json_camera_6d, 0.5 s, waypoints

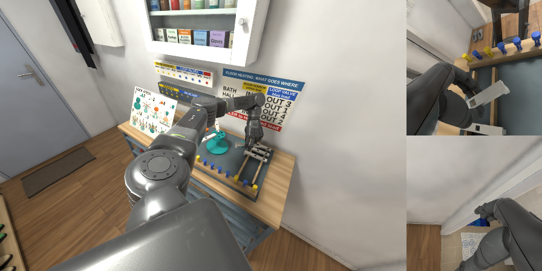R 570 28 8, 0 76 65, 90 -27 33, 96, tips 15 -12 123, 21 106 124, 4 106 125, -13 107 122, -28 104 102. L 228 45 705, 0 76 65, 8 -65 76, 15, tips 15 -32 124, 24 -61 125, 6 -62 125, -10 -40 58, -21 -40 54. Base. Head 65 40. Camera 637, 0 -76 -65
{"right": {"position": [0.570, 0.028, 0.008], "rotation": [-0.428, -0.588, 0.686, 0.904, -0.275, 0.328], "gripper": 0.096, "thumb": [0.015, -0.012, 0.123], "index": [0.021, 0.106, 0.124], "middle": [0.004, 0.106, 0.125], "ring": [-0.013, 0.107, 0.122], "little": [-0.028, 0.104, 0.102]}, "left": {"position": [0.228, 0.045, 0.705], "rotation": [-0.997, -0.055, 0.061, 0.082, -0.650, 0.755], "gripper": 0.015, "thumb": [0.015, -0.032, 0.124], "index": [0.024, -0.061, 0.125], "middle": [0.006, -0.062, 0.125], "ring": [-0.010, -0.040, 0.058], "little": [-0.021, -0.040, 0.054]}, "base": [0.000, 0.000, 0.000], "head": [1.131, 0.706]}

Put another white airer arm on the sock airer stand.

{"right": {"position": [0.572, 0.029, 0.009], "rotation": [-0.426, -0.588, 0.687, 0.905, -0.278, 0.324], "gripper": 0.096, "thumb": [0.015, -0.012, 0.123], "index": [0.021, 0.106, 0.124], "middle": [0.004, 0.106, 0.125], "ring": [-0.013, 0.107, 0.122], "little": [-0.028, 0.104, 0.102]}, "left": {"position": [0.167, -0.024, 0.704], "rotation": [-0.741, 0.439, -0.508, -0.671, -0.483, 0.562], "gripper": 0.000, "thumb": [0.017, -0.048, 0.118], "index": [0.023, -0.053, 0.122], "middle": [0.006, -0.054, 0.122], "ring": [-0.011, -0.042, 0.057], "little": [-0.021, -0.041, 0.052]}, "base": [0.000, 0.000, 0.000], "head": [1.130, 0.706]}
